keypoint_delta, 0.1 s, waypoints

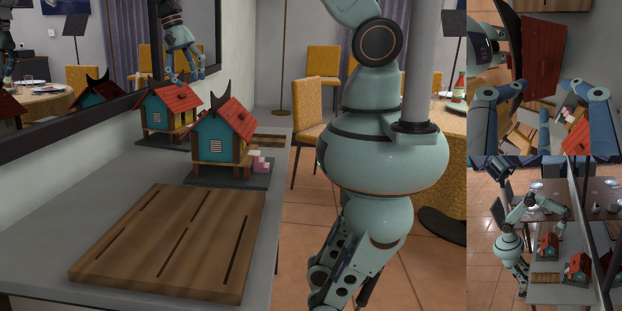R -123 125 1047, 31 95 -4, -76 28 58, 61, tips 0 -38 147, 33 19 146, -33 19 146. Base. Camera 388, 0 33 94, 100 0 0

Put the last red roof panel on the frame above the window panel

done
